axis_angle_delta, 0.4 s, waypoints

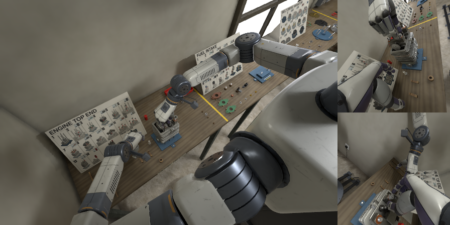R 419 131 228, 1 -1 -100, -15 99 -1, 13, tips 15 27 124, 15 67 125, 6 43 74, -10 40 66, -22 40 59. L 417 297 169, 0 1 -100, -67 74 0, 81, tips 15 2 124, 24 -95 125, 6 -95 125, -10 -40 66, -22 -39 59. Base. Camera 88 344 950, 44 -31 -84, -58 -82 0

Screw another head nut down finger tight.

right position: 0.0 0.2 0.0; rotation: 0.00 0.01 1.00 44.4; gripper: 1.2; thumb: 0.0 0.0 0.0; index: 0.0 0.0 0.0; middle: 0.0 0.0 0.0; ring: 0.0 0.0 0.0; little: 0.0 0.0 -0.1
left position: 0.0 0.0 0.0; rotation: -0.54 -0.12 -0.83 0.9; gripper: 8.2; thumb: 0.0 0.0 0.0; middle: 0.0 0.0 0.0; ring: 0.0 0.0 -0.1; little: 0.0 0.0 -0.1
base: 0.0 0.0 0.0
